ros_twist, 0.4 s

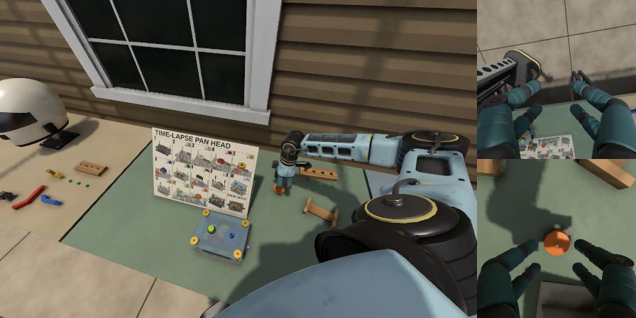R 390 -407 68, -1 0 -100, -82 57 1, 46, tips 19 -31 131, 19 31 131, -19 31 131, -19 -31 131. L 236 472 372, 0 0 -100, 82 57 0, 40, tips 19 28 131, 19 -28 131, -19 -28 131, -19 27 131. Base. Head -30 48. Camera 120 -39 676, 58 -33 -74, -50 -87 0

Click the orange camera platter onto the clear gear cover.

right_twist: {linear: {x: 0.001, y: 0.002, z: -0.079}, angular: {x: 0.00, y: 0.00, z: 0.00}}
right_gripper: {position: 0.046}
right_thumb: {thumb_x: 0.000, thumb_y: 0.000, thumb_z: 0.000}
right_index: {index_x: 0.000, index_y: 0.000, index_z: 0.000}
right_middle: {middle_x: 0.000, middle_y: 0.000, middle_z: 0.000}
right_ring: {ring_x: 0.000, ring_y: 0.000, ring_z: 0.000}
left_twist: {linear: {x: 0.000, y: 0.000, z: 0.000}, angular: {x: 0.00, y: 0.00, z: 0.00}}
left_gripper: {position: 0.040}
left_thumb: {thumb_x: 0.000, thumb_y: 0.000, thumb_z: 0.000}
left_index: {index_x: 0.000, index_y: 0.000, index_z: 0.000}
left_middle: {middle_x: 0.000, middle_y: 0.000, middle_z: 0.000}
left_ring: {ring_x: 0.000, ring_y: 0.000, ring_z: 0.000}
cmd_vel: {linear: {x: 0.000, y: 0.000}, angular: {z: 0.000}}
head: {pan: 0.00, tilt: 0.00}
